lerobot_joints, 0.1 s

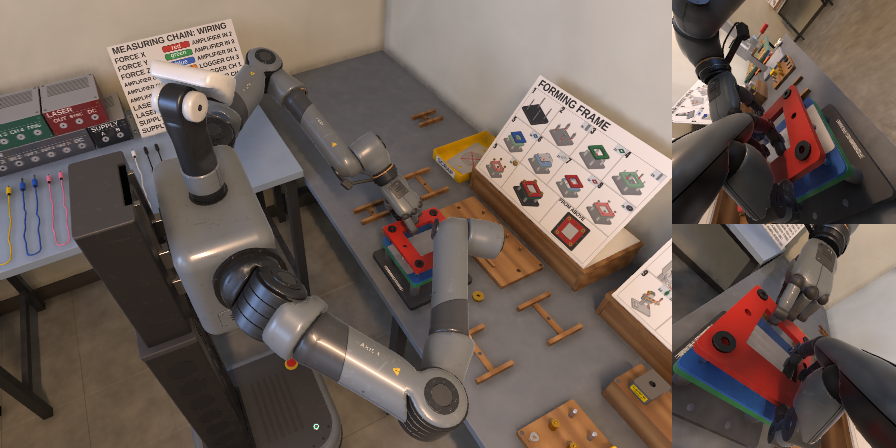R joints 47 63 -49 116 86 -53 -34, 556 -95 120, 22 3 -97, 10 99 5, 17, tips 17 24 108, 26 70 109, 6 45 63, -13 42 57. L joints 76 71 -90 131 59 -29 11, 495 29 122, 25 -3 -97, -22 97 -9, 17, tips 17 -24 107, 26 -70 109, 6 -45 63, -13 -42 57. Torso joints 605. Base. Camera 37 -649 1014, 25 63 -74, 92 -40 -3
{"right_j1.pos": 46.9, "right_j2.pos": 63.0, "right_j3.pos": -48.6, "right_j4.pos": 115.6, "right_j5.pos": 86.0, "right_j6.pos": -53.2, "right_j7.pos": -34.2, "right_grip.pos": 18, "right_thumb_x.pos": 17.1, "right_thumb_y.pos": 24.2, "right_thumb_z.pos": 107.5, "right_index_x.pos": 26.1, "right_index_y.pos": 70.1, "right_index_z.pos": 109.3, "right_middle_x.pos": 5.6, "right_middle_y.pos": 45.0, "right_middle_z.pos": 63.1, "right_ring_x.pos": -13.5, "right_ring_y.pos": 41.8, "right_ring_z.pos": 56.8, "left_j1.pos": 76.1, "left_j2.pos": 71.0, "left_j3.pos": -89.6, "left_j4.pos": 131.0, "left_j5.pos": 58.6, "left_j6.pos": -29.5, "left_j7.pos": 10.8, "left_grip.pos": 18, "left_thumb_x.pos": 16.7, "left_thumb_y.pos": -24.1, "left_thumb_z.pos": 107.2, "left_index_x.pos": 26.1, "left_index_y.pos": -70.2, "left_index_z.pos": 109.3, "left_middle_x.pos": 5.6, "left_middle_y.pos": -45.0, "left_middle_z.pos": 63.4, "left_ring_x.pos": -13.5, "left_ring_y.pos": -42.0, "left_ring_z.pos": 57.2, "t1.pos": 605.1, "forward.pos": 0.0, "left.pos": 0.0, "turn_left.pos": 0.0}

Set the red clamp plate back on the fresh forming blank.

{"right_j1.pos": 46.5, "right_j2.pos": 62.9, "right_j3.pos": -48.7, "right_j4.pos": 115.3, "right_j5.pos": 85.6, "right_j6.pos": -52.9, "right_j7.pos": -34.7, "right_grip.pos": 2, "right_thumb_x.pos": 18.4, "right_thumb_y.pos": 34.8, "right_thumb_z.pos": 103.9, "right_index_x.pos": 25.2, "right_index_y.pos": 55.7, "right_index_z.pos": 103.4, "right_middle_x.pos": 5.6, "right_middle_y.pos": 45.0, "right_middle_z.pos": 63.1, "right_ring_x.pos": -13.3, "right_ring_y.pos": 41.0, "right_ring_z.pos": 57.5, "left_j1.pos": 75.0, "left_j2.pos": 70.8, "left_j3.pos": -89.8, "left_j4.pos": 130.6, "left_j5.pos": 57.2, "left_j6.pos": -29.1, "left_j7.pos": 11.0, "left_grip.pos": 2, "left_thumb_x.pos": 19.0, "left_thumb_y.pos": -34.9, "left_thumb_z.pos": 103.2, "left_index_x.pos": 25.1, "left_index_y.pos": -55.6, "left_index_z.pos": 103.1, "left_middle_x.pos": 5.6, "left_middle_y.pos": -45.0, "left_middle_z.pos": 63.3, "left_ring_x.pos": -13.3, "left_ring_y.pos": -41.6, "left_ring_z.pos": 57.4, "t1.pos": 605.3, "forward.pos": 0.0, "left.pos": 0.0, "turn_left.pos": 0.0}
